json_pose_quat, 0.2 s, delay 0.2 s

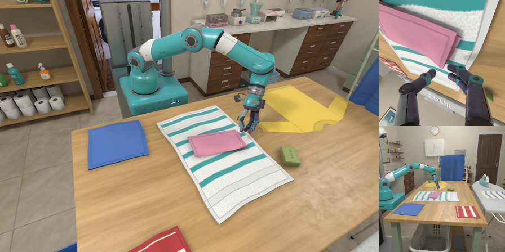R 557 236 65, 38 -38 -84, -2 91 -42, 19, tips 0 -17 121, 10 16 122, -10 17 122. Camera 937 -197 542, -66 35 -67, 43 90 5
{"arm": {"position": [0.557, 0.236, 0.065], "rotation": [0.188, -0.054, 0.958, -0.211], "gripper": 0.019, "thumb": [0.000, -0.017, 0.121], "index": [0.010, 0.016, 0.122], "middle": [-0.010, 0.017, 0.122]}}

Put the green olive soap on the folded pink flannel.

{"arm": {"position": [0.557, 0.253, 0.114], "rotation": [0.225, -0.045, 0.970, -0.078], "gripper": 0.029, "thumb": [0.000, -0.022, 0.122], "index": [0.010, 0.021, 0.123], "middle": [-0.010, 0.022, 0.123]}}
